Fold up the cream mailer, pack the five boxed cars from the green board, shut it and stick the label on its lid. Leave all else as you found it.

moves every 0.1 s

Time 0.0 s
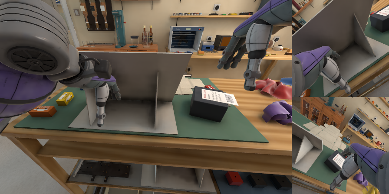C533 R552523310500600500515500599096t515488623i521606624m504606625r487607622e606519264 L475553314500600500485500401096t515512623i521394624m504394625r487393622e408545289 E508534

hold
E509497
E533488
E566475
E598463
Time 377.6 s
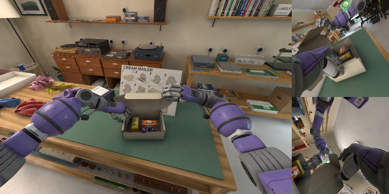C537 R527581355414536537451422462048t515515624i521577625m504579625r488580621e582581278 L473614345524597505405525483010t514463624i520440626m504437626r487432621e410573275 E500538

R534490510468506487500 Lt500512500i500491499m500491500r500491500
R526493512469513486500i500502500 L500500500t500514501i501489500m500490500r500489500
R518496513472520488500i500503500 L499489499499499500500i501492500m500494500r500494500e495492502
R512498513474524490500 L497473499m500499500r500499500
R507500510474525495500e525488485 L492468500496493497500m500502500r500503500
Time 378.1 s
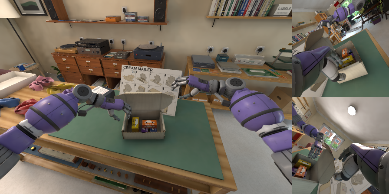C537 R542579362437573526433432530049t515515624i521578626m504579626r488580621e597572274 L472607345525597504405525480034t514477624i521429625m504427625r487423621e407570275 E500538

R503503507474524501500e522489486 L487475501491484492500t501501500r500504500
R500505505474524507500 L484482502489479489500r500504500
R499506504473524510500 L483487502488477488500r500504500
R498505502473524512500 L484487502488477488500
R498506501474524514500 L484489501488478489500
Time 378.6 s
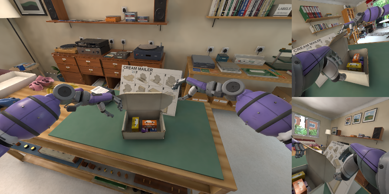C537 R542582363435574516468454583049t515515624i521578626m504579626r488580621e606566268 L464597346543590497428533439034t515478624i521429625m504429625r487428621e399568267 E500538

R498506501475523514500 L484490500488478489500
R498506500474523514500 L484490500487477488500
R497506500475523514500 L485490501488478488500
R498507500475523514500 L484489501488477489500e483486482
R499504501482517510500 L484490500488477489500e483483482
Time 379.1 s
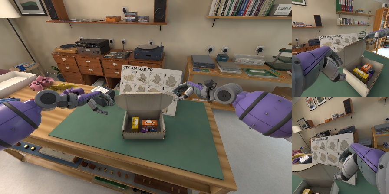C537 R540585363423563514515496599049t515515624i521578626m504579626r488580621e611560267 L456591346563578501469526409034t515478624i521429625m504429625r487429621e390563257 E500538

R500501501492507504500 L485489500488478488500
L485490500488478489500
L485490500488477489500
L489490504488478488500
L494491511488478488500
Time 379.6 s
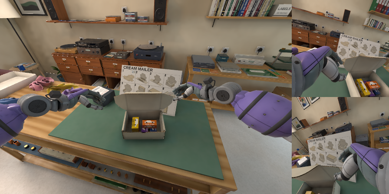C537 R540585364423562514518500598049t515515624i521578626m504579626r488580621e610560267 L449585348575564514513507401034t515478624i521429625m504429625r487429621e383555250 E500538

L507495525491484492500
L522501540
L522503534
L511502515
hold
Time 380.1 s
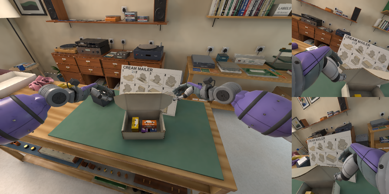C537 R540585364423562514518500598049t515515624i521578626m504579626r488580621e610560267 L456585361577562518523500403034t515478624i521429625m504429625r487429621e391561261 E500538

hold
hold
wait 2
L500500500
hold
L500501501
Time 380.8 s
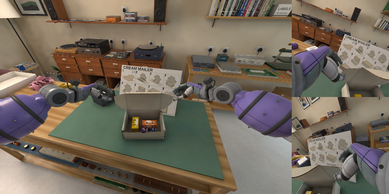C537 R540585364423562514518500598049t515515624i521578626m504579626r488580621e610560267 L456585361576562518523500403034t515478624i521429625m504429625r487429621e391561262 E500538

hold
L500500500
R498502499t500504501i500495500m500496500r500496500 L502501500r500501500
R491507499t500505501i500494500m500494500r500495500 L508507501t500492499i500504500m500502500
R484512499500501500500t500505500i500494500r500495500 L514512502t500499500i499500500m499500500
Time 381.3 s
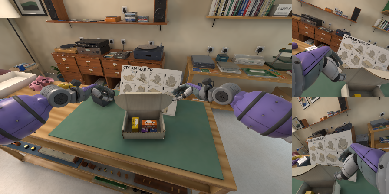C537 R539586364423562514518500598042t515518625i521575626m504576626r488577621e610561268 L458586362576562518523500403032t515476624i521429625m504429625r487429621e392562262 E500538

R484512500t500505500i500495500m500494500r500495500 L514512503t501490498i500506499m500503499
R488509501t500507498i499495499m500497499r500495500 L512510503t500503500i500499500m500501500
R492507501t499500500i500498500m500499500r500499500 L509507502i500499500
R495505501t500505499i500497499m500498499r500499500 L505504501m500499501
Rt501515497i500491498m500495499r500499500 L502502500t500502501
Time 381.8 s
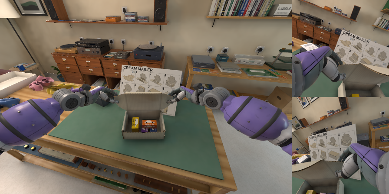C537 R533591364423562515519500598031t515523624i521569625m504571625r488572621e606564269 L464591363576562518523500403030t515476624i521430625m504430625r487430621e395566264 E500538

Rt500500501i500502500m500499500r500499500
R500500500t500495501i500504501
hold
Rt500497500
hold
hold
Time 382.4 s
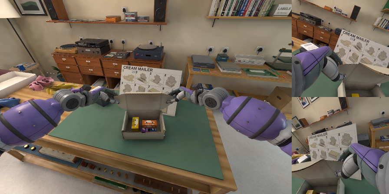C537 R532591364423562515519500598030t515524624i521569625m504570625r488571621e606565270 L464591363576562518523500403031t515476624i521430625m504430625r487430621e396566264 E500538

hold
Rt500504500i500496500m500496500r500497500 Lt500496500i500503500m500504500r500503500
Rt500505500i500495500m500495500r500495500 Lt500495500i500504500m500505500r500505500
Rt500505500i500495500m500495500 Lt500495500i500504500m500506500
Rt500504500i500495500m500495500r500495500 Lt500495500i500504500m500506500r500505500
Rt500504500i500495500m500495500r500495500 Lt500496500i500504500m500506500r500505500
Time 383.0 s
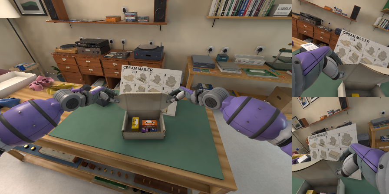C537 R532591364423562515519500598018t515530624i521563626m504563625r488564621e606565270 L464591363576562518523500403018t515470625i521435625m504438626r487436621e396566264 E500538

Rt500504500i500495500m500495500r500495500 Lt500496500i500504500m500506500r500505500
Rt500504500i500494500m500495500r500495500 Lt500495500i500504500m500506500r500505500
Rt499504500i500494500m500495500r500495500 Lt499495500i500504500m500506500r500505500
Rt499504500i500494500m500495500r500495500 Lt499495500i500504500m500506500r500505500
Rt500505500i500494500m500495500r500495500 Lt500495500i500504500m500506499r500505500
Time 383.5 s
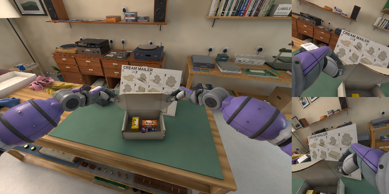C537 R532591364423562515519500598003t515536624i521554626m504555625r488557622e606565269 L464591363576562518523500403005t515463625i521442625m504446626r487444622e396566264 E500538

Rt500505500m500495500r500495500 L500499499t500499500i500505500m500500499r500505500
Rt500502499i500497499m500500499r500499500 Li500505500r500505500
Rt501513495i499493496m500497498r500497499 L500500500t500500499i500505500r500500499
Rt503523490i499488494m500495497r501496498 Lt501496499i500502500m500501500r500502499
Rt504527487i498486493m500493496 Lt502484495i500505497m500504498r501503499
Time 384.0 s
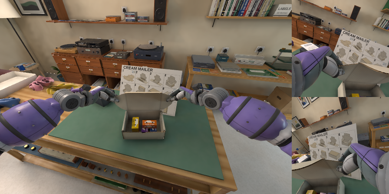C537 R532591364423562515519500598000t515539624i521551625m504553625r488555622e606565269 L464591363576562518523500403001t515463625i521447625m504446625r487446622e396566264 E500538

Rr501495498 Lt503475490i499510495m500507497r501503499
Rt503525488i499484493m501493496r500496498 Lt503472487i499514493m501509496r501505498
Rm501493497 Lm501509496
R501500497500502500500t504525489r500497499 L500500497499498500500t503474488
R498500489499509500500 L502500489499491500500
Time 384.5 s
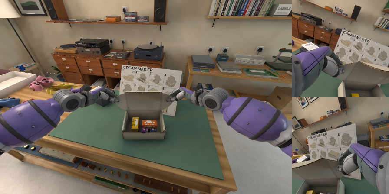C537 R532591363423562517522500598000t516539624i525550625m504552624r487554621e606565269 L464591362576562520526500403000t515460624i521448625m504447625r487447622e395566264 E500538

R496499483499515500500i494486493 L504500482500484500500r501505498e497511485
R494498482500518500500 L506499482500482499500
R491499485501518501500e492520493 L508499485500482499500
R488499487501518501500m500494497r501495498 L511500487500481499500
R486499488501518501500 L514499489500481499500
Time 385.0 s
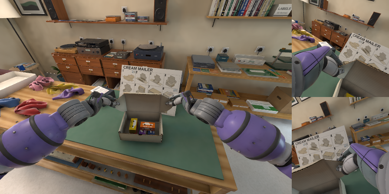C537 R530591356433562541553500585000t515538624i527549625m504552625r487554622e604574264 L466591354564562545557500418000t516459624i521447625m504448625r488450621e398575258 E500538

R484498489500518501500 L516499490500482500500
R483499491500518501500i493486493 L517500491500483500500
R482499493501516500500 L519499493500485499500
R481499494501513500500t504526488i495483492 L519500494500488499500e528515512
R482500496500510501500 L519500496500491499500t499475488i499515493m501506497e524510511
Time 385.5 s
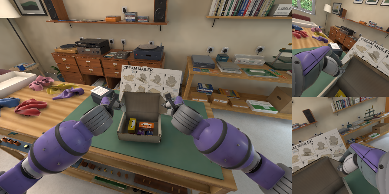C537 R524590352449561560576500565000t513540623i519554626m504552624r488550620e590585267 L472590351547562563579500439000t518460624i520444625m504448625r488452620e412587263 E500538

R484501498499507501500t507524489i502481492r500499500 L518500498500494499500
R486501500499504500500 L516500499500498499500
R487501500500501500500 L514501499500500499500t497476489i501520492m500509496
Lt496477489i501519492
R491502500
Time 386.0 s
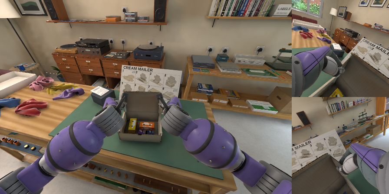C537 R522590352454561564581499559000t515540623i516555626m504553625r488550620e583588270 L475590352541562567584502446000t518458624i517442625m503445625r488452620e419589266 E500538

Rt503523490i503480492r500499500
L508502499t496478490i503520492
R492502500t501515494i501486495m501496498 L507502499t497485494i503516494m501507497
R495501498499496502500t497503499i495495498m500499500r500501500 L504502500500506498500t499496499i501503499m500502499
R498501497499494501500t496499500i493500499m500501500 L500502500500509498500t501500500i500499500m500499500r500499500
